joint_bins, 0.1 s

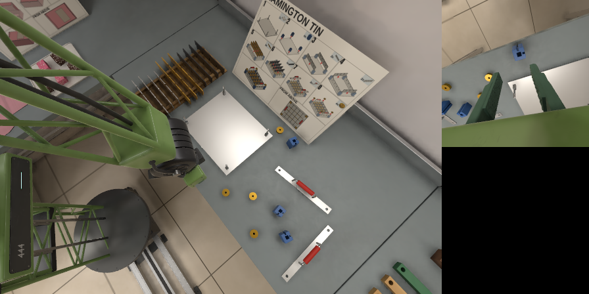R joints 1 40 126 0 14 -16, 699 -9 962, 0 0 -100, -27 96 0, 50. Torso joints 755. Base. Camera 778 -158 1556, 3 32 -95, 95 -32 -7

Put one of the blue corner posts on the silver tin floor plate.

127 129 131 126 124 129 124 128 128 128 128
